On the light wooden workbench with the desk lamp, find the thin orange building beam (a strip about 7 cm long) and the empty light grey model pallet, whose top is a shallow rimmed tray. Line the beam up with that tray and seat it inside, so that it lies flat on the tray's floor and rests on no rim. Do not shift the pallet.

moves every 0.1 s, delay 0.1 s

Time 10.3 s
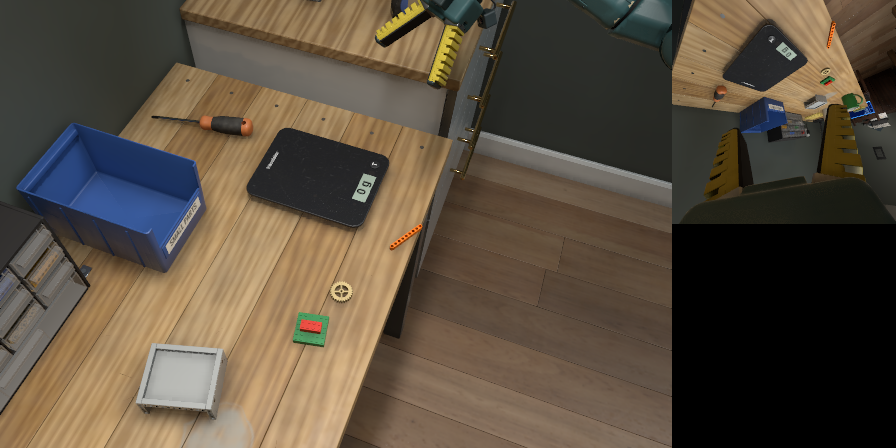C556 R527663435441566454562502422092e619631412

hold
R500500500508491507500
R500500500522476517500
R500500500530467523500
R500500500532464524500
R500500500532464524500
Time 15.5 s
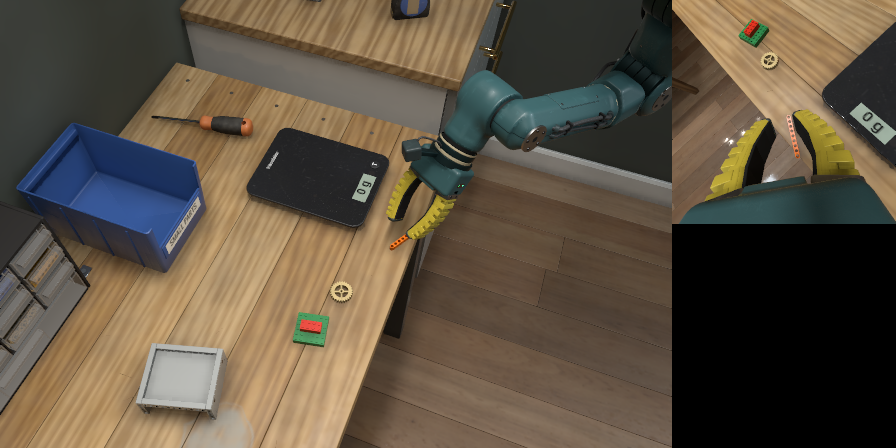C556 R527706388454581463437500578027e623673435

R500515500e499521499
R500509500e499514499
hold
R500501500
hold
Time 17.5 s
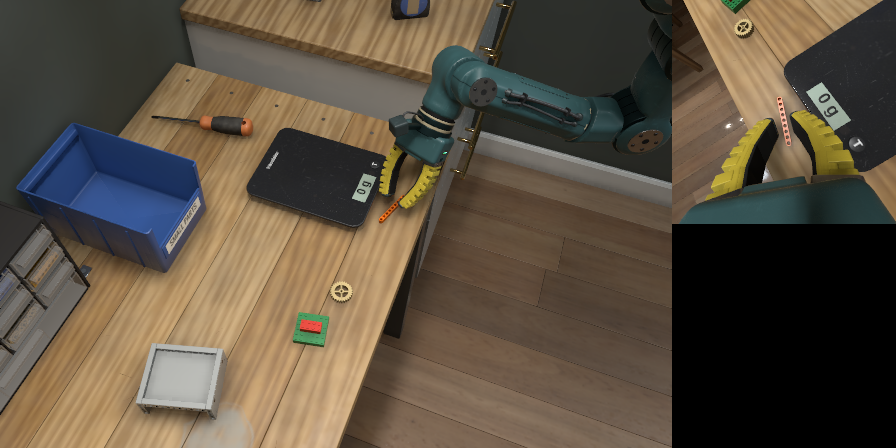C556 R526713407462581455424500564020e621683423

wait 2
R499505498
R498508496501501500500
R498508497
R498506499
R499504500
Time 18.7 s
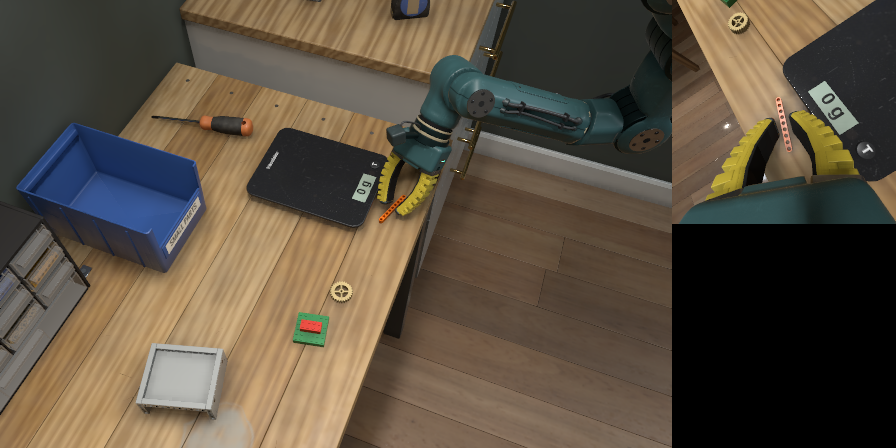C556 R525717406462581456424500565018e621683424

hold
R500501500500500500491
R500501500500500500491
R500501500500500500495
hold
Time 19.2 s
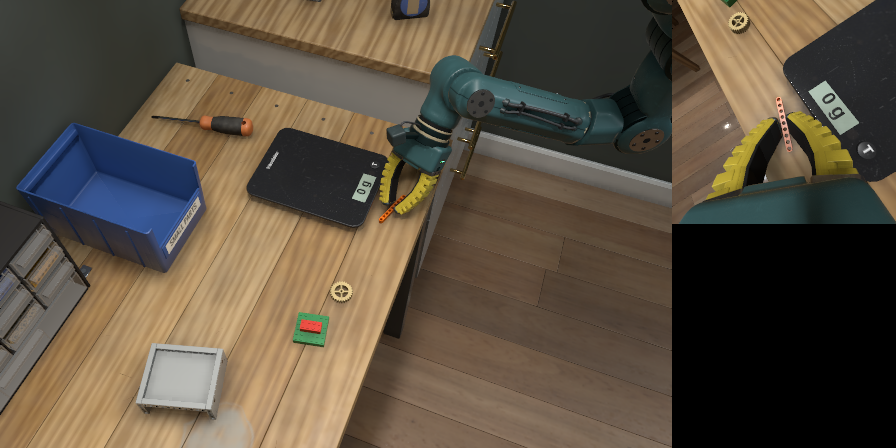C556 R525717406462581456424500565008e621683424

hold
hold
R499496500
R499490500
R497481497
R495477495
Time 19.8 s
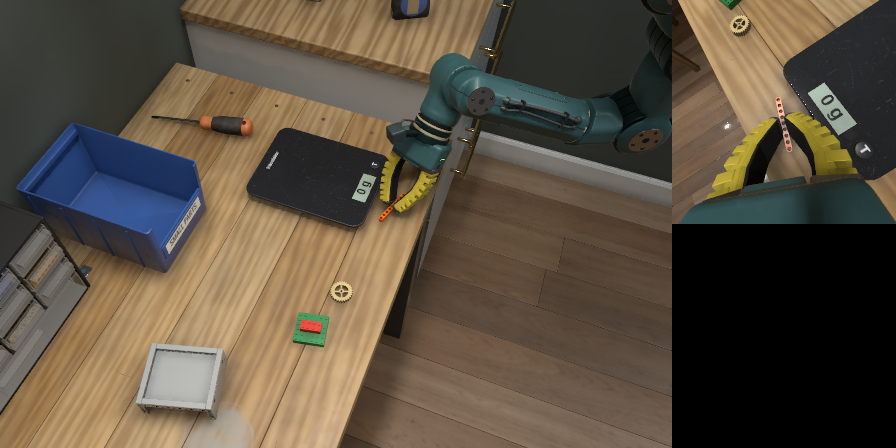C556 R525715406462581456424500565006e621683424

R494480494
R495488495
R497494497
hold
hold
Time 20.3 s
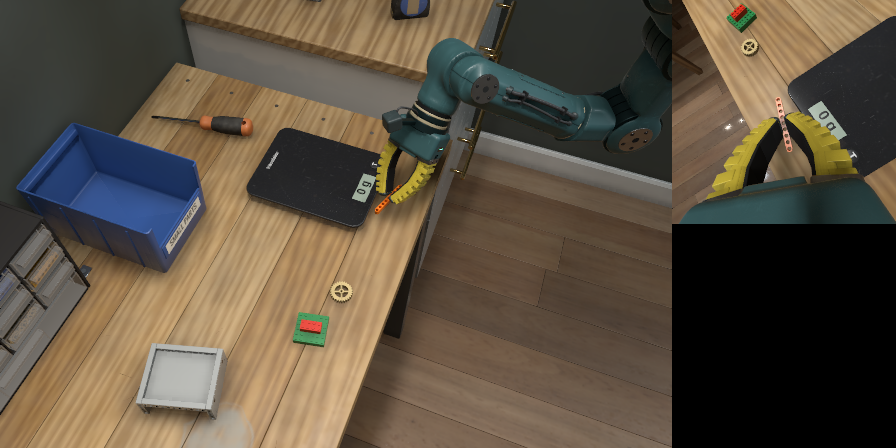C556 R522706404462581456424500565006e616683424

hold
R496498496500503500500
R491496491500506500500
R484494483500511500500
R479492476500515500500
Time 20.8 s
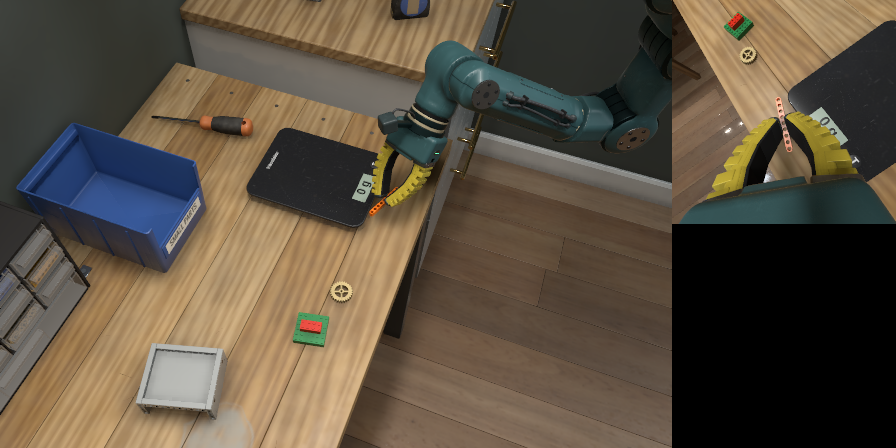C556 R520705401459581458429500570006e615683425

R475490471500518500500
R474491470500519500500
R473492470500519500500
R474493470500519500500
R473494470500519501500
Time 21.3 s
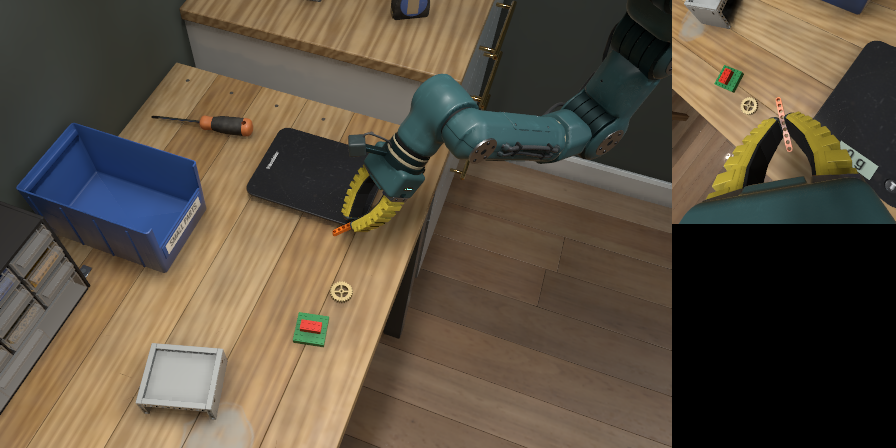C556 R506701385448582475456500590006e602684422

R474495470500519501500
R474495470500519501500
R474495470499519500500
R474496470499519500500
R473497470500519501500
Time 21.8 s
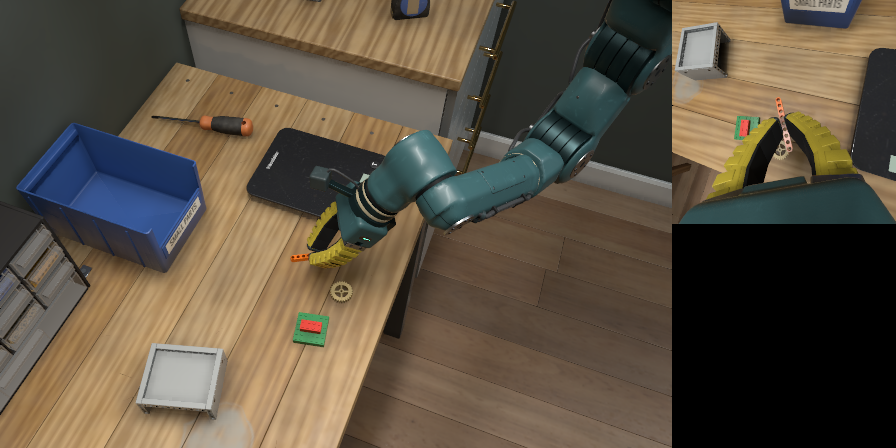C556 R489698367442582497495500600006e582679403

R473497470500519501500
R474497470500519500500
R474498470500519500500
R475499471500517501500
R479500476499515501500
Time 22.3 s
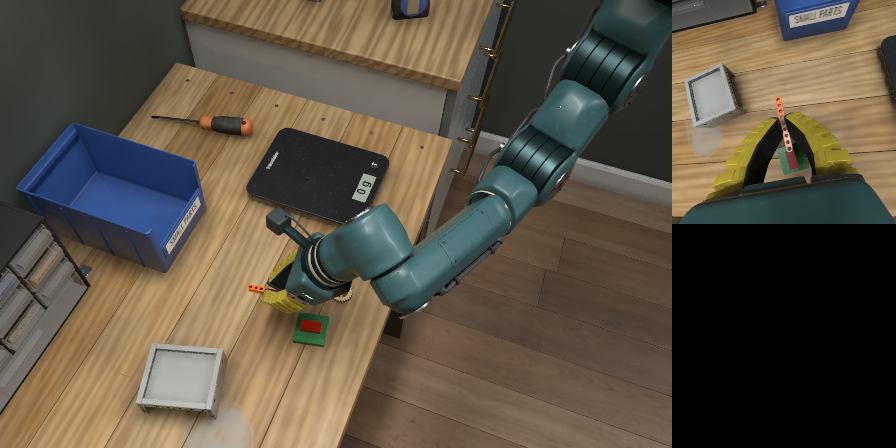C556 R475697350444581519531499595006e566664383

R484501482499512500500
R489501488500508500500
R494501493500504500500
R498501497
R499501499499500500500
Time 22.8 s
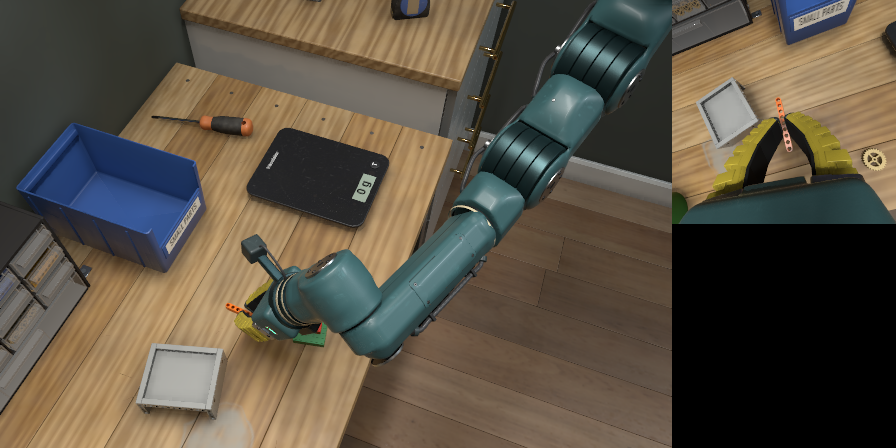C556 R470697344447581526544499590006e559652374

hold
hold
B500499501
B500493506
B499482516
B498469527
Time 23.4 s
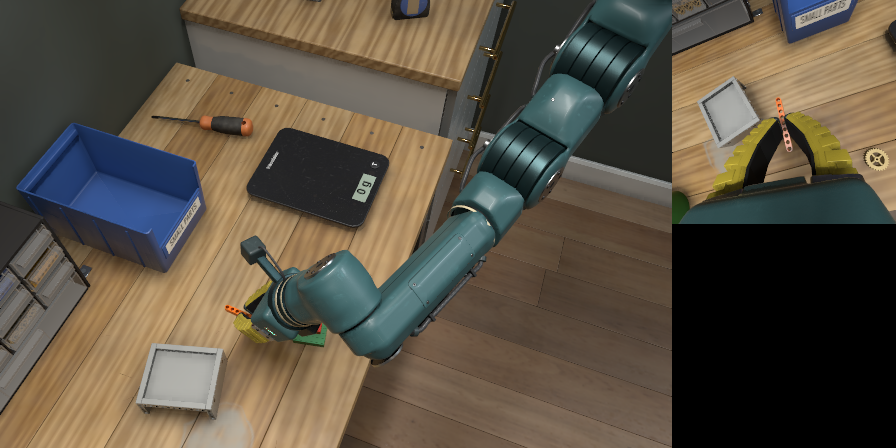C556 R469697343447581525543500590006e558652374

B498457537
B496447544
B493441550
B491439552
B489440552
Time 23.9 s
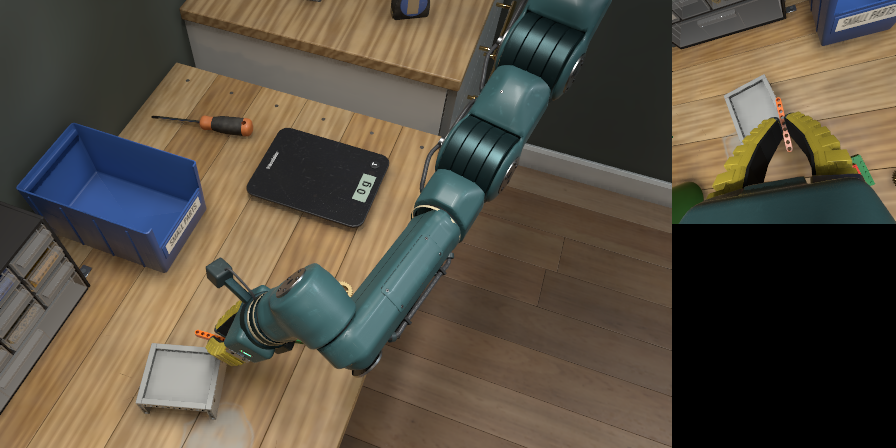C556 R458697333443581516527500596006e539652379

B487444550
B487451544
B488460536
B489471527
B493483517
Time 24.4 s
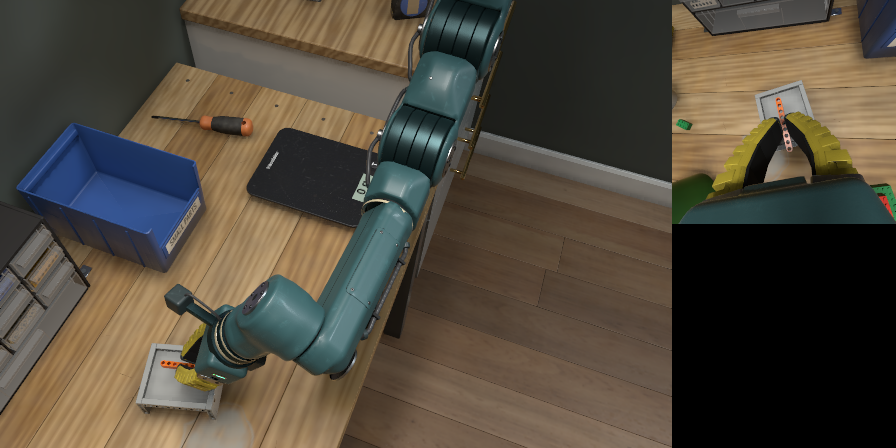C556 R450697325441581506511500599006e523652383

hold
hold
hold
hold
hold
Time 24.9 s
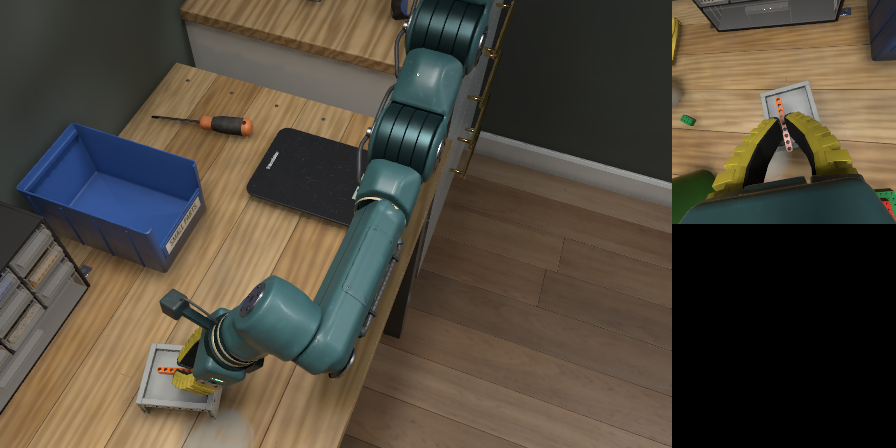C556 R450697324442581505509500600006e523652384

hold
R498504502
R495508504
R494513505500501500500
R494516504
R496516503
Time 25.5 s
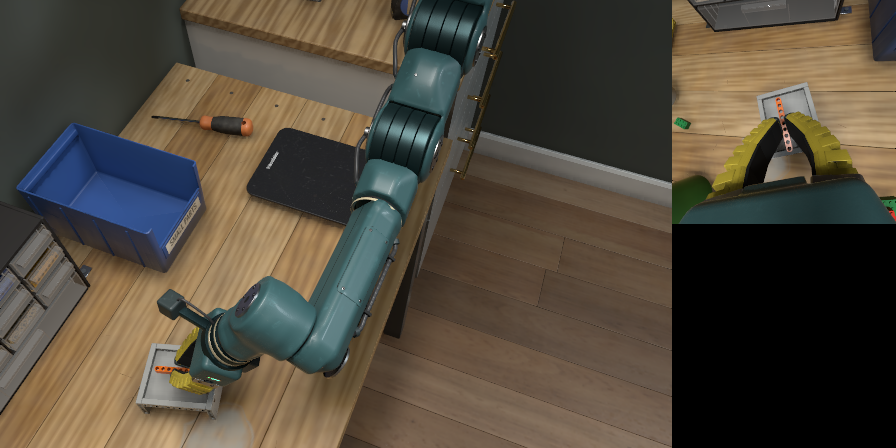C556 R448701326442581506510500599006e522653384

R497513502
R499509500
R500505500
hold
hold
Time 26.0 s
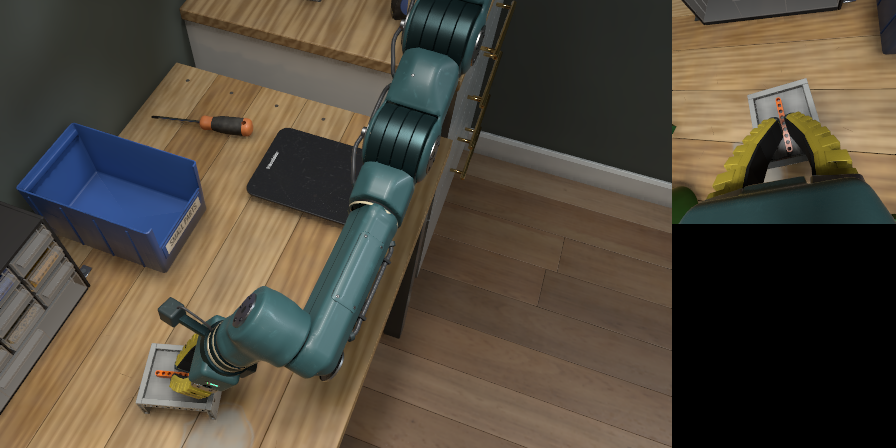C556 R447706326442581506510500599006e521653384

hold
R500500500500500500506
hold
hold
hold
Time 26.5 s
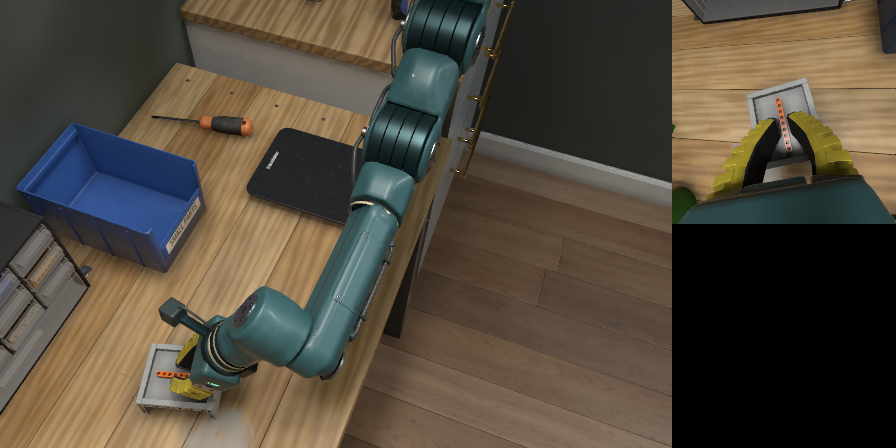C556 R447707326441581506510500600013e521653384

R500499500
R500496500
R500490500
R501481499
R502473499500501500515
R507467499
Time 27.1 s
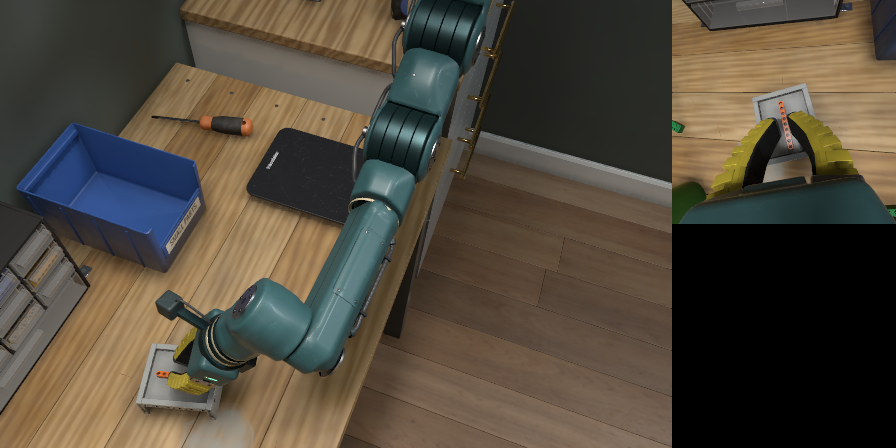C556 R447700326441581506510500599013e521653385

R511465499501500500531
R514467499
R514473499500500500524
R511482499
R507490499
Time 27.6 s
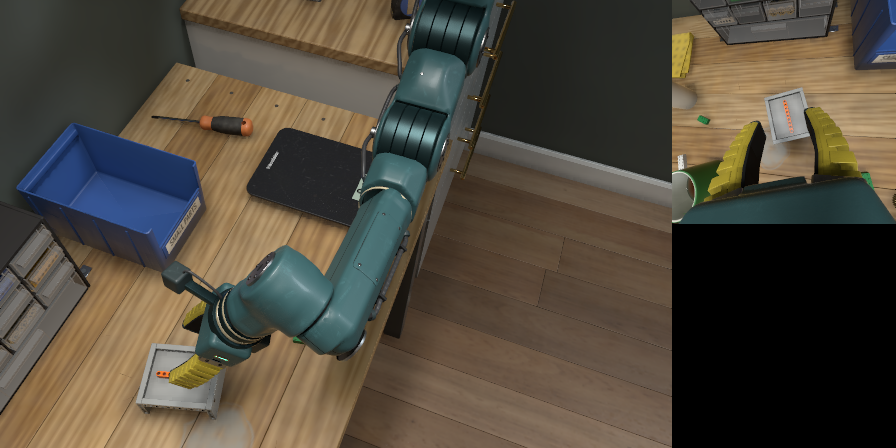C556 R453684326441581505510501600059e524653385

R504494499
hold
hold
hold
hold
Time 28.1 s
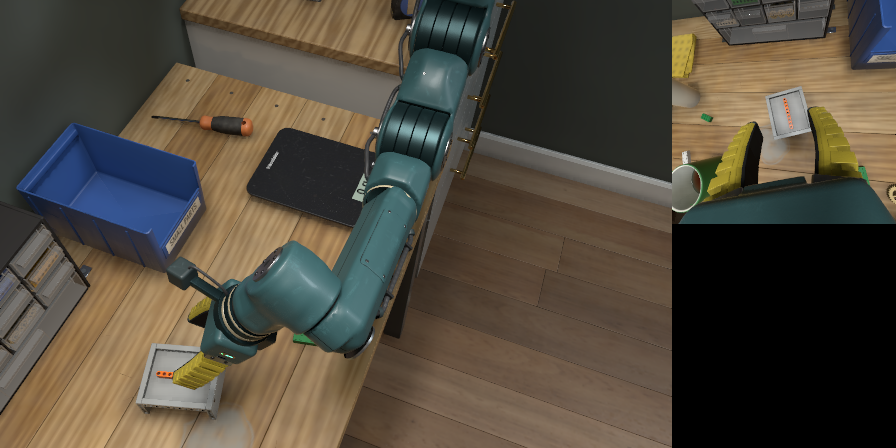C556 R455682325441581506510500599061e525652384

hold
hold
hold
hold
hold
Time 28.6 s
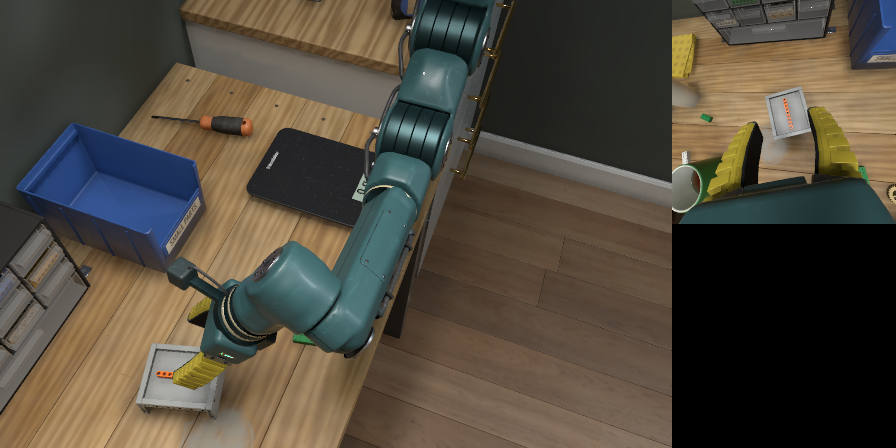C556 R455682325441581506510500599061e525652384

done
